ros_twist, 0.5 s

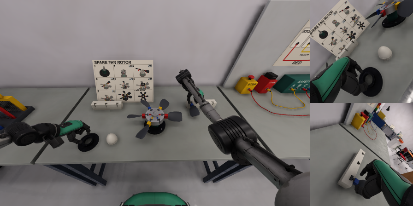R 618 -252 75, 0 0 -100, 2 -100 0, 19, tips 15 23 124, 15 71 125, 7 43 74, -10 40 66, -21 39 59. L 378 356 57, 0 -1 -100, -94 34 -1, 19, tips 15 -23 124, 15 -70 125, 7 -43 74, -10 -41 65, -22 -39 59. Base. Head 0 39. Camera 118 0 537, 73 0 -69, 0 -100 0

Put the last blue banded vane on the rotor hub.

right_twist: {linear: {x: 0.000, y: 0.000, z: 0.000}, angular: {x: 0.00, y: 0.00, z: 0.00}}
right_gripper: {position: 0.019}
right_thumb: {thumb_x: 0.000, thumb_y: 0.000, thumb_z: 0.000}
right_index: {index_x: 0.000, index_y: 0.000, index_z: 0.000}
right_middle: {middle_x: 0.000, middle_y: 0.000, middle_z: 0.000}
right_ring: {ring_x: 0.000, ring_y: 0.000, ring_z: 0.000}
right_little: {little_x: 0.000, little_y: 0.000, little_z: 0.000}
left_twist: {linear: {x: 0.000, y: 0.000, z: 0.000}, angular: {x: 0.00, y: 0.00, z: 0.00}}
left_gripper: {position: 0.073}
left_thumb: {thumb_x: 0.000, thumb_y: 0.062, thumb_z: 0.000}
left_index: {index_x: 0.012, index_y: -0.058, index_z: 0.002}
left_middle: {middle_x: -0.003, middle_y: -0.078, middle_z: 0.098}
left_ring: {ring_x: 0.000, ring_y: 0.000, ring_z: 0.000}
left_little: {little_x: 0.000, little_y: 0.000, little_z: 0.000}
cmd_vel: {linear: {x: 0.000, y: 0.000}, angular: {z: 0.000}}
head: {pan: 0.00, tilt: 0.00}
